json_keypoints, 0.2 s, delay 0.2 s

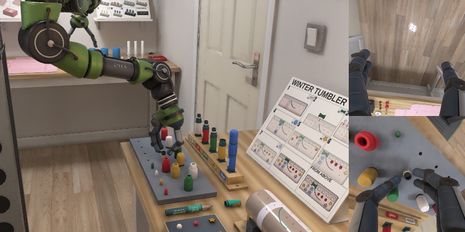R 383 -180 37, -10 12 -99, -61 78 16, 22, tips 0 -19 145, 12 19 146, -12 19 146. L 253 741 238, 0 0 -100, -100 0 0, 126, tips 0 75 145, 12 -74 147, -12 -74 147. Base. Camera 22 -1178 519, 34 88 -33, 93 -36 2
{"right": {"points": [394.4, -195.3, 155.2, 395.5, -196.6, 33.4, 370.3, -164.1, 40.0], "thumb": [0.0, -19.5, 145.1], "index": [11.5, 19.1, 146.3], "middle": [-11.5, 19.4, 146.5]}, "left": {"points": [253.7, 741.2, 358.1, 180.4, 740.9, 238.2, 326.5, 741.0, 237.9], "thumb": [0.0, 75.2, 145.4], "index": [11.5, -74.1, 146.5], "middle": [-11.5, -74.1, 146.5]}, "base": [0.0, 0.0, 0.000]}

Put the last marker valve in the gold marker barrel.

{"right": {"points": [394.6, -195.3, 144.8, 395.3, -196.6, 23.1, 370.4, -164.5, 29.5], "thumb": [0.0, -18.1, 145.2], "index": [11.5, 17.6, 146.2], "middle": [-11.5, 17.4, 146.4]}, "left": {"points": [253.4, 741.1, 358.1, 180.1, 741.0, 238.3, 326.2, 741.1, 238.0]}, "base": [0.0, 0.1, 0.000]}
